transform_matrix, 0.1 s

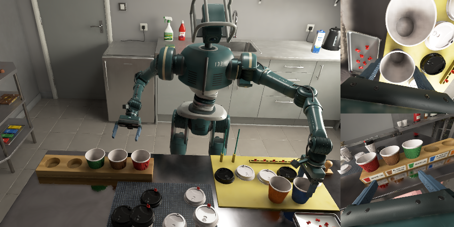R 363 -370 85, 93 0 -38, 0 -100 0, 110. L 550 453 91, 0 0 -100, -99 -15 0, 83. Base. Camera 1413 13 898, -85 -12 -52, -16 99 3
right matrix: 0.378 -0.004 0.926 0.363 0.002 -1.000 -0.005 -0.370 0.926 0.003 -0.378 0.085; gripper: 0.110
left matrix: 0.150 -0.989 0.000 0.550 -0.989 -0.150 -0.002 0.453 0.002 0.000 -1.000 0.091; gripper: 0.083
base: 0.000 0.000 0.000

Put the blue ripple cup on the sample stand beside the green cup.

left matrix: 0.150 -0.989 0.000 0.550 -0.989 -0.150 -0.002 0.453 0.002 0.000 -1.000 0.100; gripper: 0.081
